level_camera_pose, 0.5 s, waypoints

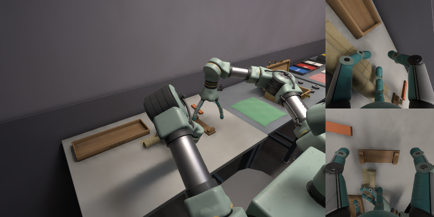R 234 525 761, 0 100 0, 10 0 -99, 142, tips 0 -83 146, 71 41 147, -71 41 146. L 13 576 717, -48 46 75, -25 -89 39, 46, tips 0 30 146, 26 -17 147, -27 -18 147. Base. Camera 618, 1 55 83, 100 -2 0
R558631440500600500510500401142t500500500i500500500m500500500 L503644429452546575475411539046t500500500i500500500m500500500 B500500500

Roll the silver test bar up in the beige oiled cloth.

Rt500499500 L502645431452546575476411539046i500500499m501501499
